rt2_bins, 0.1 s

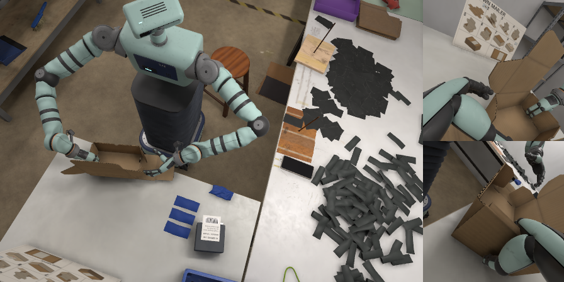R 543 -166 765, 2 2 -100, -4 100 2, 4, tips 12 33 103, 17 48 103, 3 52 104. L 486 105 878, -10 -95 -30, -97 3 23, 81, tips 13 10 103, 18 -89 104, 4 -90 105. Base. Camera 819 379 1992, -42 -4 -91, -30 95 10

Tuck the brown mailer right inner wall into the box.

0 128 128 128 128 128 128 255 128 128 128 128 128 128 128 128 128 125 127 128 139 116 117 1 128 125 129 128 130 129 128 131 128 128 128 128
